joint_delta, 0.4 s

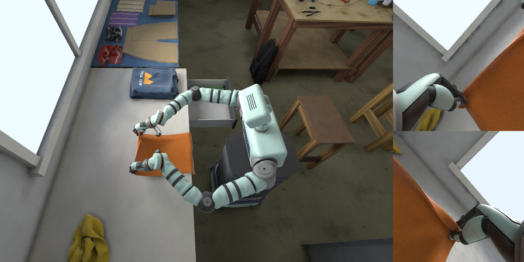R joints 93 40 -61 72 58 -74 79, 764 -103 903, 30 0 -95, 95 1 30, 1, tips 13 30 105, 18 42 105, 5 46 107. L joints 92 44 -60 74 59 -73 78, 762 128 906, 30 0 -95, -95 0 -30, 0, tips 10 -39 103, 17 -34 102, 2 -41 107. Torso joints 131. Base. Camera 524 527 1932, -9 -53 -85, -100 7 6

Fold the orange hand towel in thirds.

R522423490312468628398499t505539478i497475486m499485491 L525424478316467628406501t507469480i496518488m503516491 B500500500
